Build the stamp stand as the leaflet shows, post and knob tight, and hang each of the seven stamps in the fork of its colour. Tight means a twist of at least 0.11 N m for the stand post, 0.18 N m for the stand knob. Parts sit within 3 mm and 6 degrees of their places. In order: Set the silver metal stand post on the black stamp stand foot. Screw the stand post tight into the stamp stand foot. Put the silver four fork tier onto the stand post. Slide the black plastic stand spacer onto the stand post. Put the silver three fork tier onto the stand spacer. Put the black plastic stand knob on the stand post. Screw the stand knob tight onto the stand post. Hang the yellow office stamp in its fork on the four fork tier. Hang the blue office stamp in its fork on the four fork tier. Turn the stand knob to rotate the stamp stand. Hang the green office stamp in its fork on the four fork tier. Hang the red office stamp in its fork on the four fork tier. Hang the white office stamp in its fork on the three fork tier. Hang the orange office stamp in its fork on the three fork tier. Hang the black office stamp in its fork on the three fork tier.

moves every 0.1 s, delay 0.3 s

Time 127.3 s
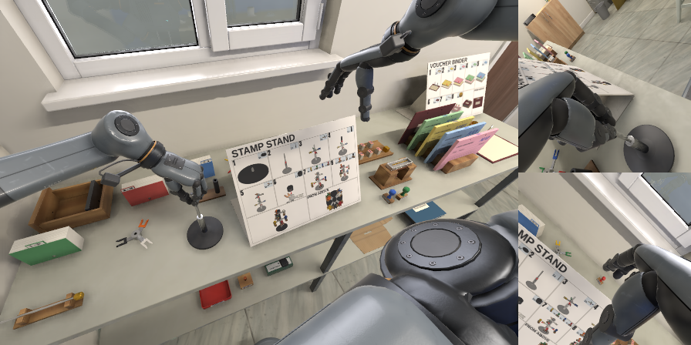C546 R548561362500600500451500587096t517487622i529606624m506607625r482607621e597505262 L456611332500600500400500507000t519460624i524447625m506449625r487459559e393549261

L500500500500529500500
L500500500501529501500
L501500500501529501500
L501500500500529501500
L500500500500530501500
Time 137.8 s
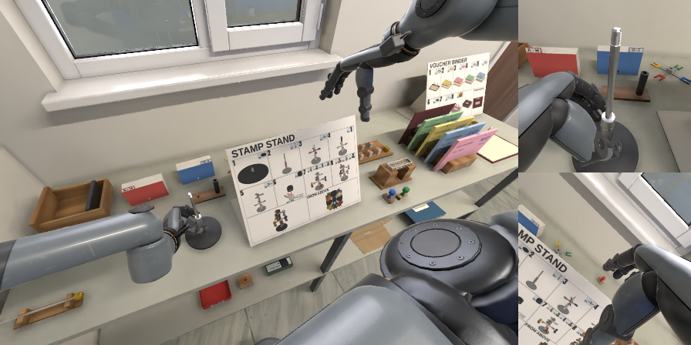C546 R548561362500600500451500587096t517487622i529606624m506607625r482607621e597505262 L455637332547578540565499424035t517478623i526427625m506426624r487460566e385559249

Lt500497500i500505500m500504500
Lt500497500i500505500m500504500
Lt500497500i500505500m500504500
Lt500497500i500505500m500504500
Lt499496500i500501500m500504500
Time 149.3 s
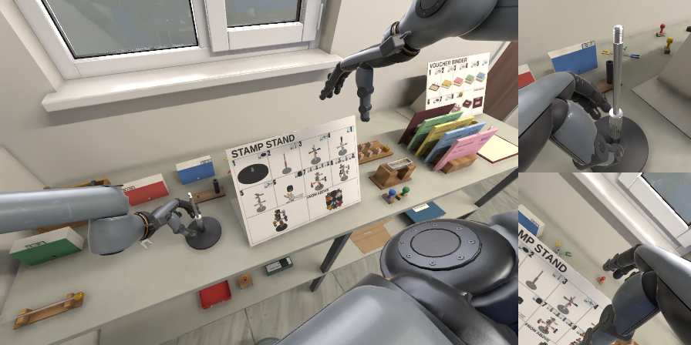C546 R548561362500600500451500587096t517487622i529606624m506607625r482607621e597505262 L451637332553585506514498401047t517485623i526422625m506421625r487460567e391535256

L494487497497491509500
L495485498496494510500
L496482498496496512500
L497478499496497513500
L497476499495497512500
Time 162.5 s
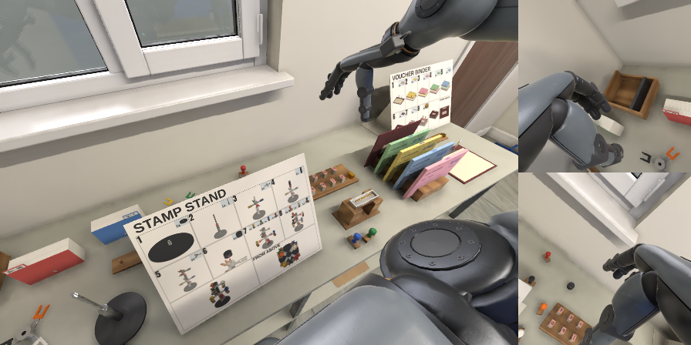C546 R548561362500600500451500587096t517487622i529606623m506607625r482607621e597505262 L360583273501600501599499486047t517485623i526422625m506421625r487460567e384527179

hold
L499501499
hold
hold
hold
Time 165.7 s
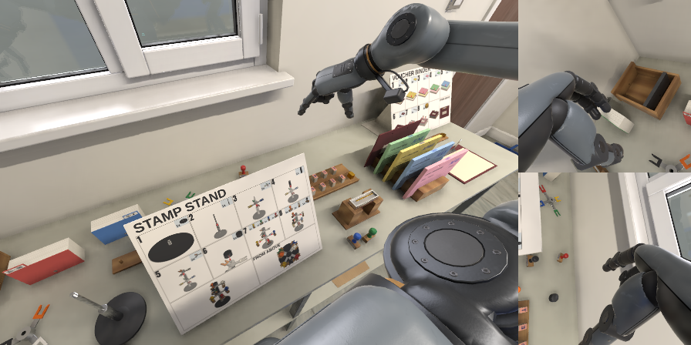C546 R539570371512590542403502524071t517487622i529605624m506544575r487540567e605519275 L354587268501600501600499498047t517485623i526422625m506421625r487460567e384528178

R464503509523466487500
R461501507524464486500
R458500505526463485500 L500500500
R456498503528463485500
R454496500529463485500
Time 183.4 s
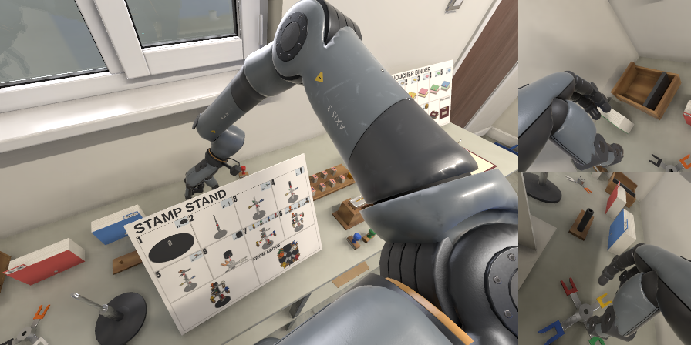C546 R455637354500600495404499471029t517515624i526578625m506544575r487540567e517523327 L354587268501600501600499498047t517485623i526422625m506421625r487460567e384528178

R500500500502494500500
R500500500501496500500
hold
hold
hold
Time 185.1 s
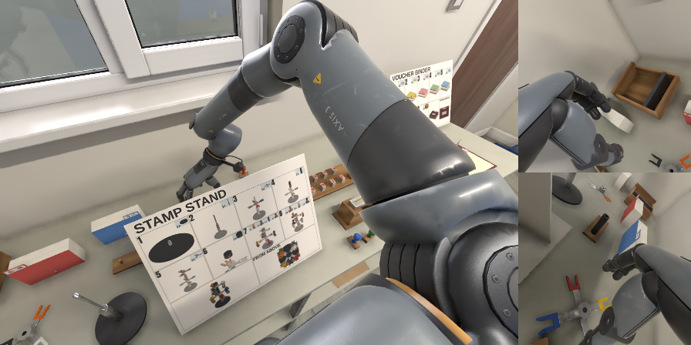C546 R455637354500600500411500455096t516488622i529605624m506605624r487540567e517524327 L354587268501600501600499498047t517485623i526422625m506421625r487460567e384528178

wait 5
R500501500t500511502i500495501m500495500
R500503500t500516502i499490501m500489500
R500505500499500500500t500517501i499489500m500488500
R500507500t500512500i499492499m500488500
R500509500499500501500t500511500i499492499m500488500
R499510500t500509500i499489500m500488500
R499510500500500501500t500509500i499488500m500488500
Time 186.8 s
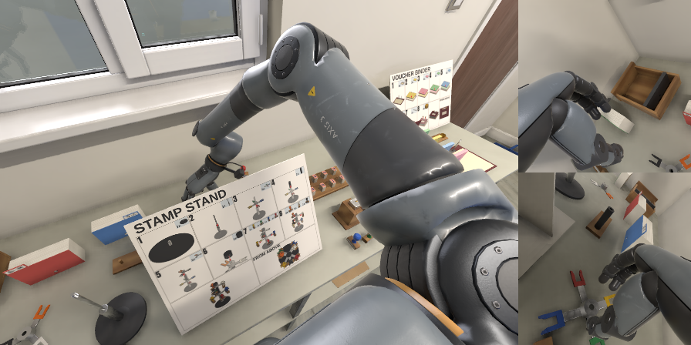C546 R455644354498600498411498455050t517516624i527582625m506582624r487540567e516530329 L354587268501600501600499498047t517485623i526422625m506421625r487460567e384528178

hold
hold
hold
hold
R500501500
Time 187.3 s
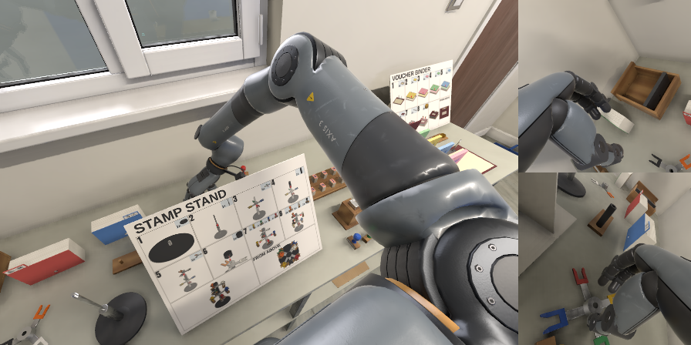C546 R454646354497600498411496455042t517518624i526577625m506577625r487540567e516533330 L354587268501600501600499498047t517485623i526422625m506421625r487460567e384528178

R500503500
R500505500
R500505500
R500505500
R500504501
R500504501
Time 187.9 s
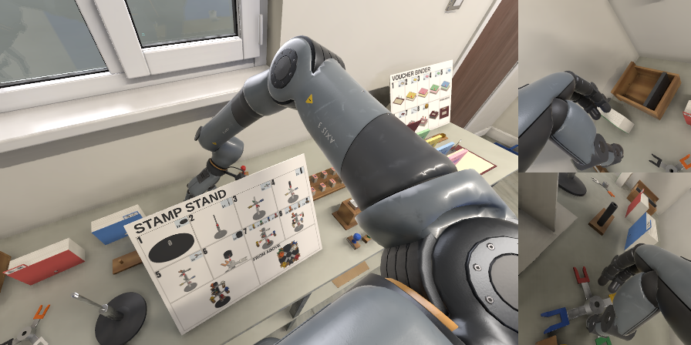C546 R454647354497600498411496455044t517517624i526577625m506577625r487540567e516534330 L354587268501600501600499498047t517485623i526422625m506421625r487460567e384528178

R500505500
R500505500
R500505500
R500503500
R500501500
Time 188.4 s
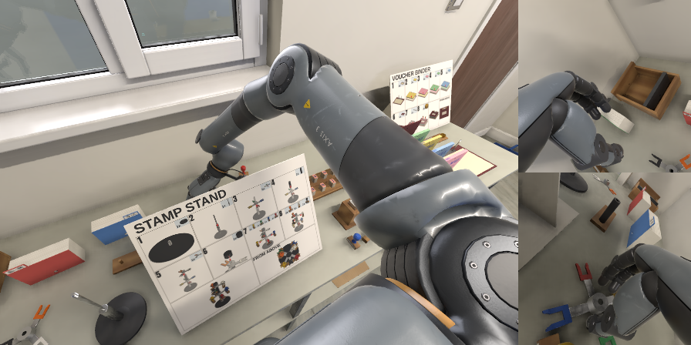C546 R454650354497600498411496455044t517517624i526577625m506577625r487540567e516537330 L354587268501600501600499498047t517485623i526422625m506421625r487460567e384528178

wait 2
Rt500505500i499495500m500494500
hold
Rt500505500i499495500m500494500
Rt500505500i499494500
Rt500504500i499494500m500500499
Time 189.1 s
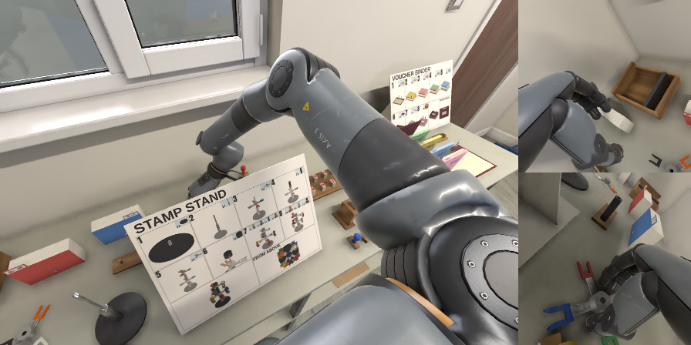C546 R454651354497600498411496455039t517518624i526574625m506574625r487540567e516538331 L354587268501600501600499498047t517485623i526422625m506421625r487460567e384528178

Rt500505500i499494500
Rt500505500i499494500m500501500
Rt500501500i499494500
Rt500503499i500498499m500499500
Rt500504499i500499499m500498500r500500497
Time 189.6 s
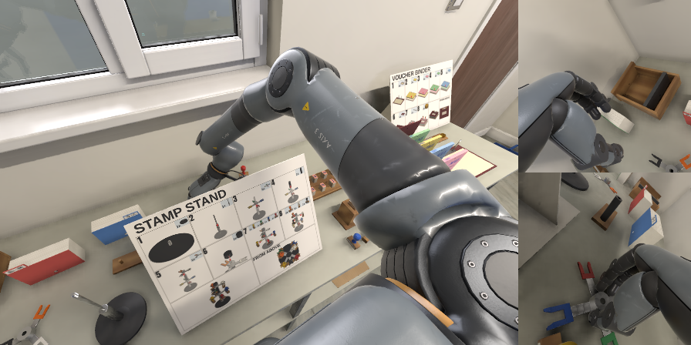C546 R454651354497600498411496455028t517525624i525566625m506572624r487540567e516538331 L354587268501600501600499498047t517485623i526422625m506421625r487460567e384528178

Rm500498499
R500500500t500505499i500497499m500497499r500500497
Rr500500497
hold
Rr500501498
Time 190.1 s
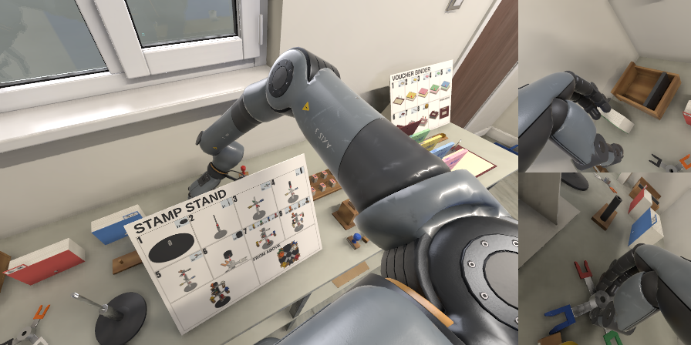C546 R454651354497600498411496455024t517527624i525565625m506570624r487540564e516538330 L354587268501600501600499498047t517485623i526422625m506421625r487460567e384528178

hold
Rr500501499
hold
hold
hold
Rt501505499i500496499m500499500r500500499
hold
hold
Rr500500499
Ri500495499
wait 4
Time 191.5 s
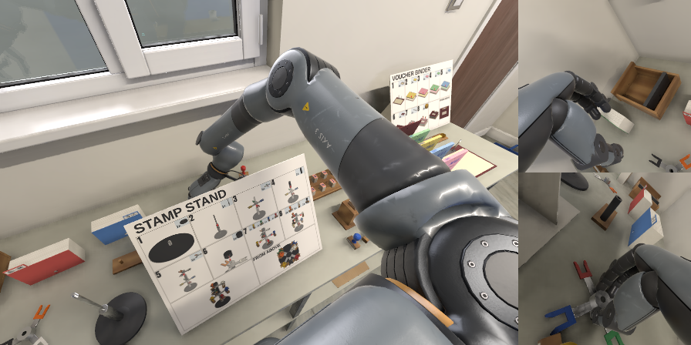C546 R454651354497600498411496455022t517528623i525564625m506567624r487541559e516538331 L354587268501600501600499498047t517485623i526422625m506421625r487460567e384528178

Rt502509498i499494499m500498500r500501499
Rt502510498r500501498
Ri499493498m500497499
Rt501510498i499491498
Rm500498500
Rr500500499
Rt501511497i499490497m500498500
Rt502513497i499489497m500497499
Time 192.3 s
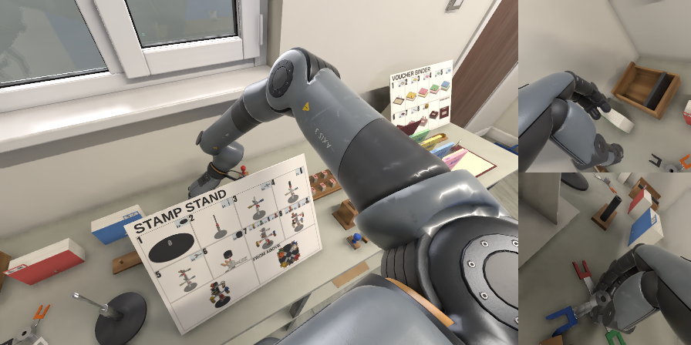C546 R454651354497600498411496455019t517529623i525564625m506565623r487542557e516538331 L354587268501600501600499498047t517485623i526422625m506421625r487460567e384528178

Rt502516495i499488496m500496498
hold
hold
Rt503515496
R500499500
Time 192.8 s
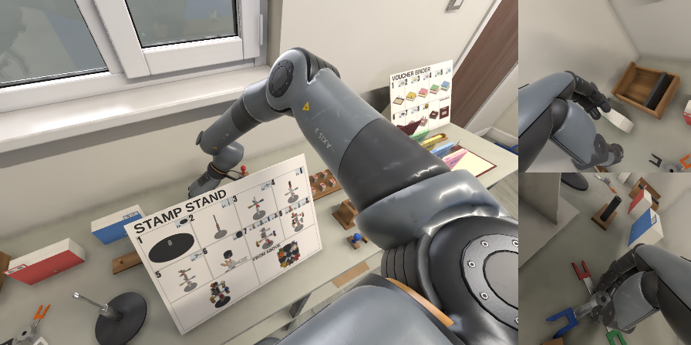C546 R454651354497600498411496455017t516530623i525564625m506564623r486542556e516538331 L354587268501600501600499498047t517485623i526422625m506421625r487460567e384528178

R499497500
R499495499
R498492499
R497489499500501500500
R497488499500503499500
R497487499499504498500t503517495i499488496m500496499
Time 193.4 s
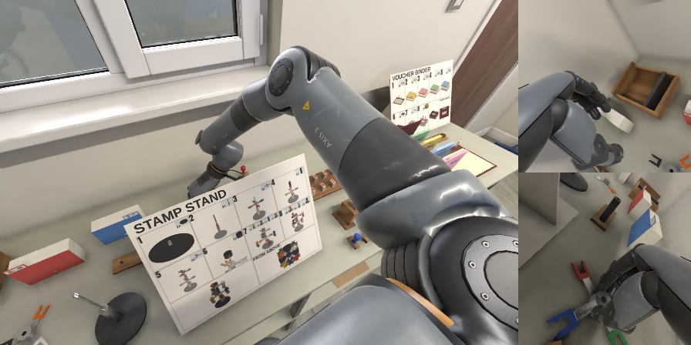C546 R454650354497600498411496455017t516530623i525563625m506564623r486542556e516537330 L354587268501600501600499498047t517485623i526422625m506421625r487460567e384528178

R496486500499504498500t504520493i499486495m500494498
R495486500499504498500t504522493i499485495
R496487500499504498500
R496487501499503499500
R497489501499503499500
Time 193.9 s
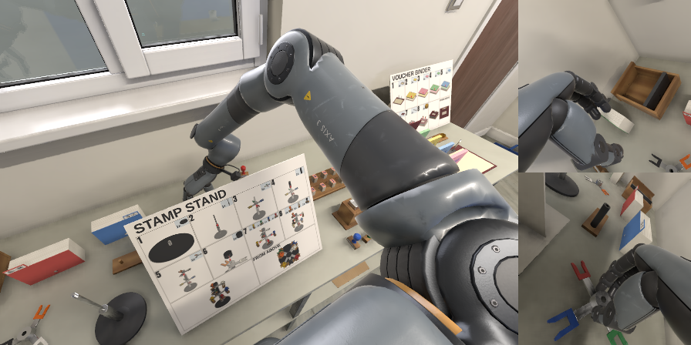C546 R452644354499600497408498460017t516530623i525563625m506564623r486542556e515531329 L354587268501600501600499498047t517485623i526422625m506421625r487460567e384528178

R498491501500503499500
R498494501500502499500
R499496501
hold
R500499500
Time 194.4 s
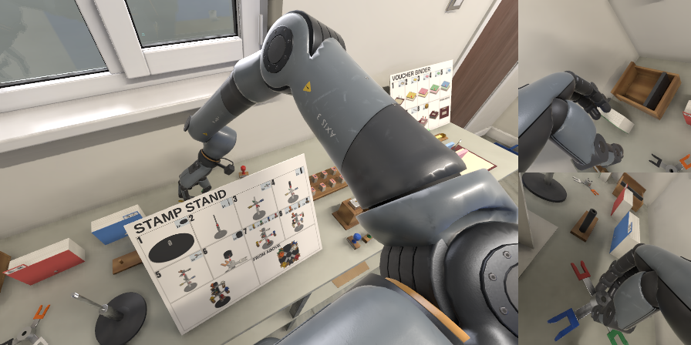C546 R450638354501600496406500466017t516531623i525563625m506564623r486542556e513526327 L354587268501600501600499498047t517485623i526422625m506421625r487460567e384528178

hold
hold
R499500500499502500500
R499500501498504500500
R498499502498507500500
R497499503497510500500
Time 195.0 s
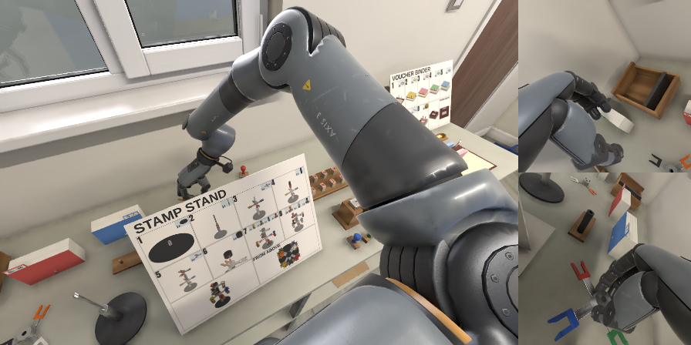C546 R450637354502600495406500467017t516531623i525563625m506564623r486542556e513526326 L354587268501600501600499498047t517485623i526422625m506421625r487460567e384528178

R496499503496512501500
R495499503495513501500
R495498503495514501500
R495498504495514501500
R495498503495514501500
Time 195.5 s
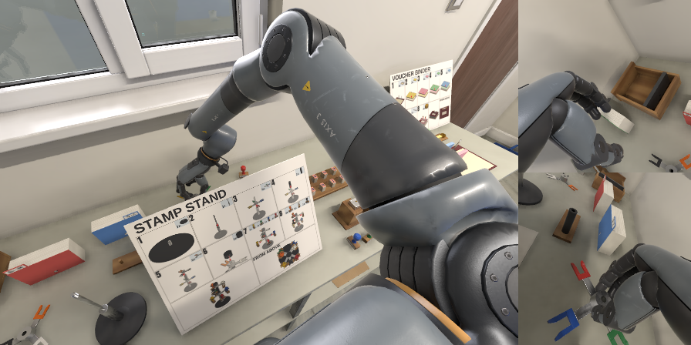C546 R448637355500599489401498484017t516531623i525563625m506564623r486542556e513526327 L354587268501600501600499498047t517485623i526422625m506421625r487460567e384528178

R495498503495514500500
R495498502495514500500
R495498502495514501500
R496498502495514501500
R496497503495514501500t505520493m500493497
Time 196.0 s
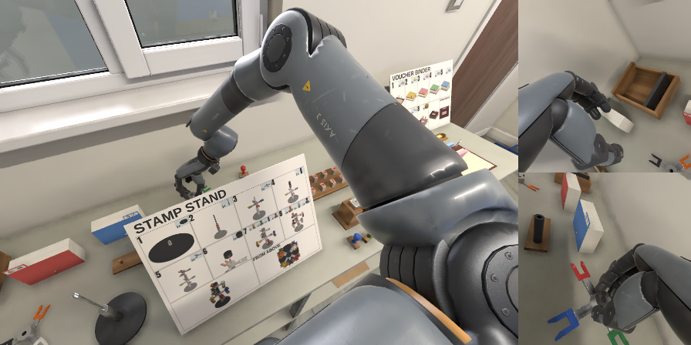C546 R445636357495598481400497508017t516531623i525563625m506564623r486542556e513526326 L354587268501600501600499498047t517485623i526422625m506421625r487460567e384528178

R495497503495514500500
R494498502495514500500
R494498501496514501500
R495498501496514501500
R495498501497514501500
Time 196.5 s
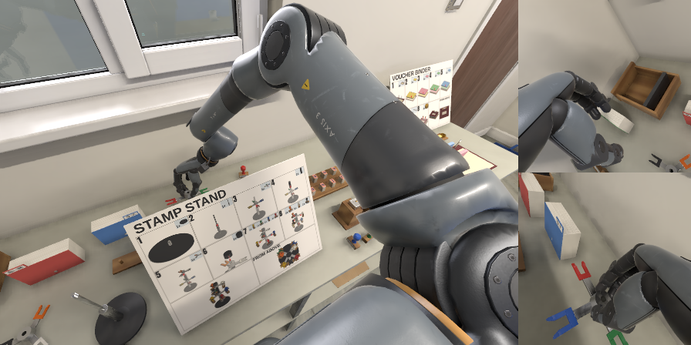C546 R442635358487595473407498538016t518530623i525563625m506563623r486542556e512525326 L354587268501600501600499498047t517485623i526422625m506421625r487460567e384528178

R495498501498515501500
R494497501499515502500
R494497501499515502500
R494498501499515501500
R494497500499514501500
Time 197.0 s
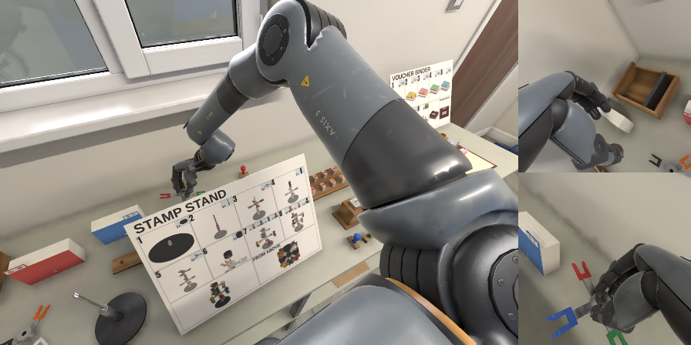C546 R438634359477593472422499562016t518530623i525563625m506563623r486542556e512523325 L354587268501600501600499498047t517485623i526422625m506421625r487460567e384528178

R494497499498514502500
R494496499498515502500
R494496499499515502500t502520493i499484494
R493495497499514501500
R493493496500513500500e500499500
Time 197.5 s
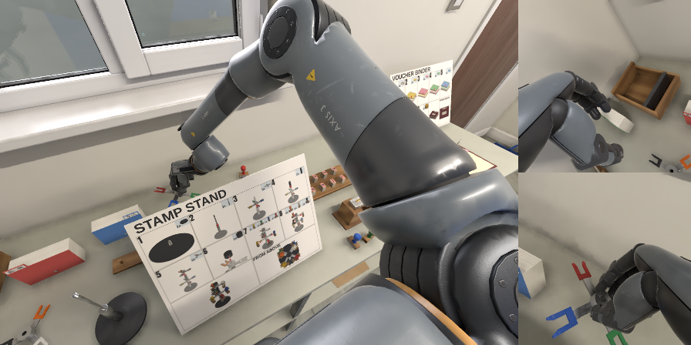C546 R435632360467592477442499582016t518530623i525563625m506563623r486542556e513522325 L354587268501600501600499498047t517485623i526422625m506421625r487460567e385528178

R491489493501511498500e500496498
R490480491501508496500e500490495
R488470489502505494500e502486494
R487464487503504493500e508488498
R487462485502504493500e507490498
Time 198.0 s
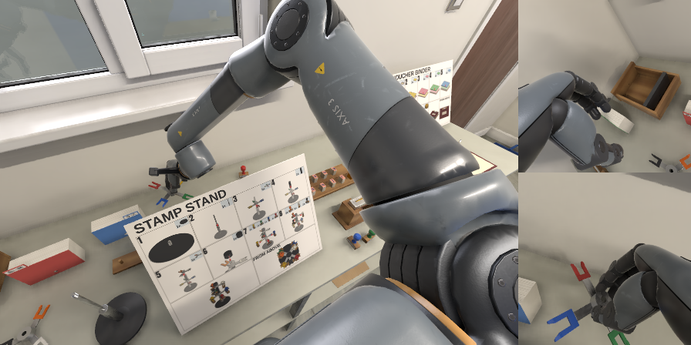C546 R431628358464592486464500593016t516530623i525563625m506563623r486542556e515521325 L354587268501600501600499498047t517485623i526422625m506421625r487460567e385528178

R486465483502503493500
R484470481502501493500
R482475479502499493500
R482477477502499493500
R482478474503498493500
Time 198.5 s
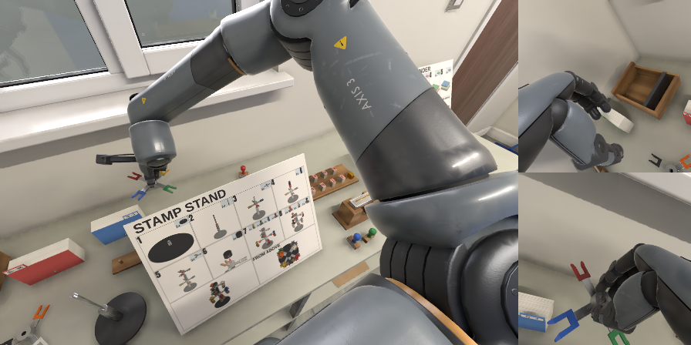C546 R423609350475597493471500596016t516530623i525563625m506563623r486542556e516514322 L354587268501600501600499498047t517485623i526422625m506421625r487460567e384528177

R482480471503498493500
R482484470502498493500
R483488469502498493500
R485491469502498495500
R487493468502498497500
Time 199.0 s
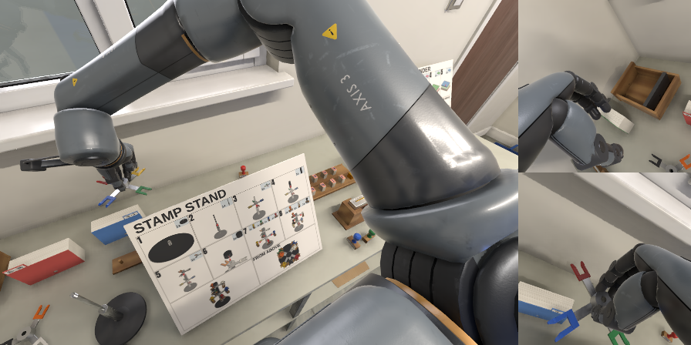C546 R414598336489599497468500595016t516530623i525563625m506563623r486542556e507509315 L354587268501600501600499498047t517485623i526422625m506421625r487460567e384528178

R489494466502498498500
R491495464502498499500
R493496462502498499500
R496497462502498499500
R500498464502498499500t505520494e491491480
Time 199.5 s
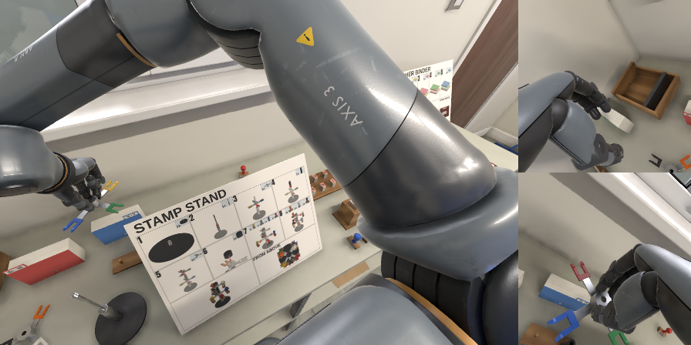C546 R406593318496600500465499593016t516530623i525563625m506563623r486542556e498507306 L354587268501600501600499498047t517485623i526422625m506421625r487460567e384528178

R504499466
R508500467501499499500
R511502467e497501497
R512504467e497507505
R513505468e497506502
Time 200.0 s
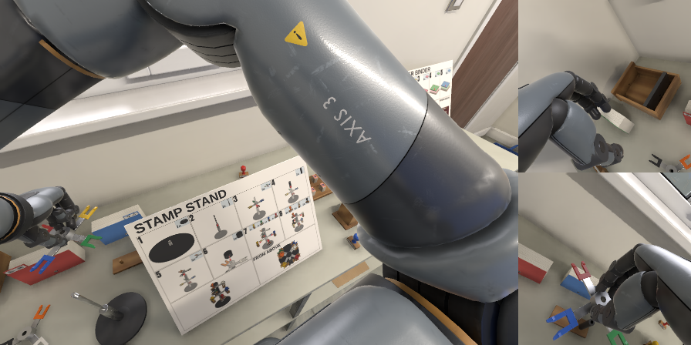C546 R406593298498600503462496592016t518530623i525563625m506563623r486542556e492504296 L354587268501600501600499498047t517485623i526422625m506421625r487460567e385528178

R513505472t503521493m500495498e497505500
R512504476e497506502
R510504482
R508503488
R504501494
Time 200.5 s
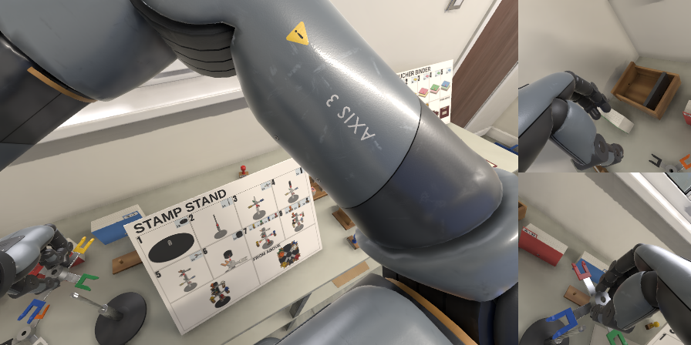C546 R412595281498600504461496592016t518530624i525563625m506563623r486542556e491505295 L354587268501600501600499498047t517485623i526422625m506421625r487460567e385528178

hold
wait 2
R501501500
R501502500
R501503500e498505504
R501504501
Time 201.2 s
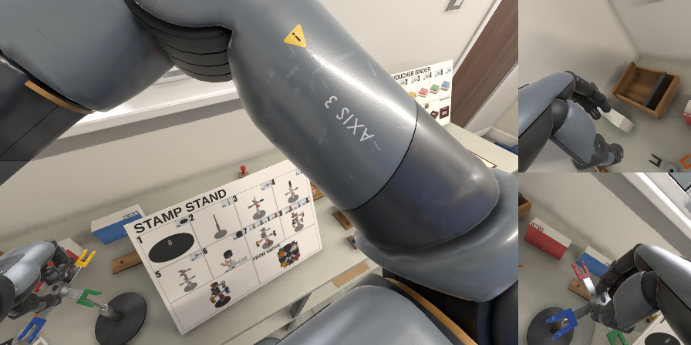C546 R415596277499600504461496592016t518530623i525562625m506563623r486542556e490506295 L354587268501600501600499498047t517485623i526422625m506421625r487460567e385528178

R501506501e498509506
R501507501
R501506500e498507504
R500504500
R501503500
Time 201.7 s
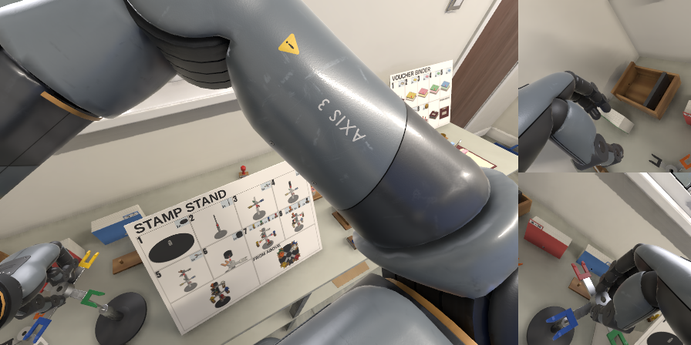C546 R415598277499600504461496592016t518530623i525562625m506563623r486542556e489508297 L354587268501600501600499498047t517485623i526422625m506421625r487460567e384528178

R501502500t502521493
hold
R500500500
hold
hold
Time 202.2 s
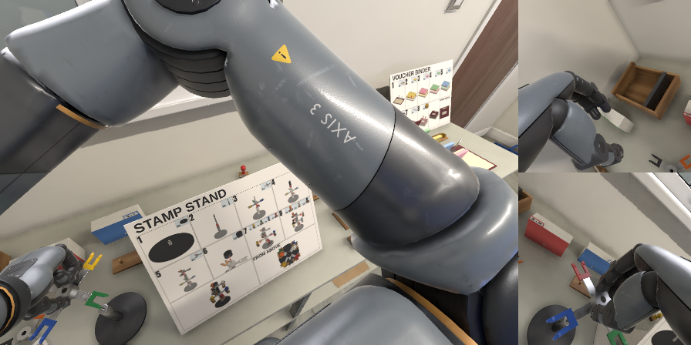C546 R415601277499600504461496592016t517530623i525562625m506563623r486542556e488510298 L354587268501600501600499498047t517485623i526422625m506421625r487460567e385528178

R500500500
R500502500
R501503500
R501503500
R500499500
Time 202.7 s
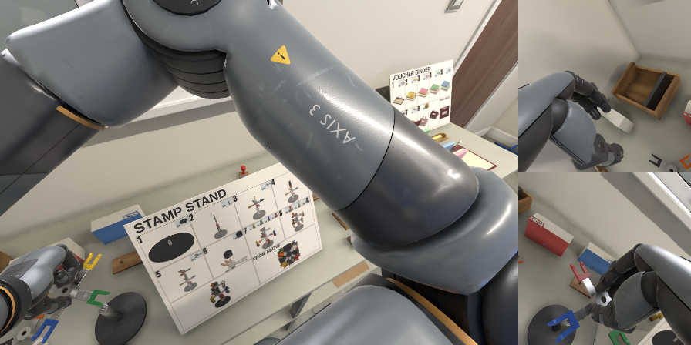C546 R415601277499600504461496592016t516530623i525562625m506563623r486542556e488510298 L354587268501600501600499498047t517485623i526422625m506421625r487460567e385528178

hold
R500498501
hold
hold
hold
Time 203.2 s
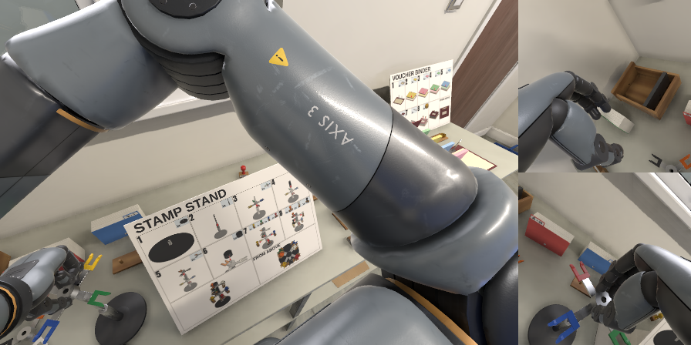C546 R415601277499600504461496592016t516530623i525562625m506563623r486542556e488511298 L354587268501600501600499498047t517485623i526422625m506421625r487460567e385528178

hold
R502500499t505521493
R503501499
hold
R501501500
R500502500
R500503500
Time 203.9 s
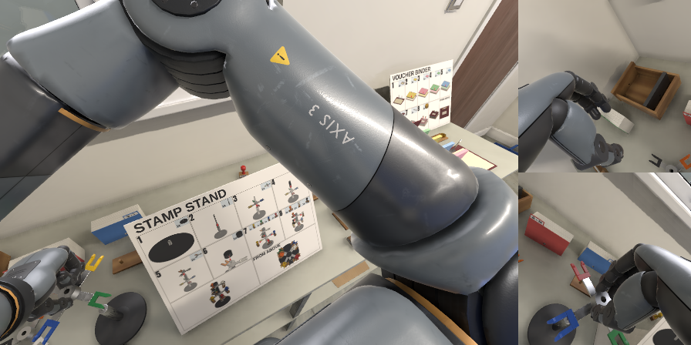C546 R416602277498600504461496592016t517530623i525562625m506563623r486542556e488511298 L354587268501600501600499498047t517485623i526422625m506421625r487460567e385528178

R501498500
hold
hold
hold
hold
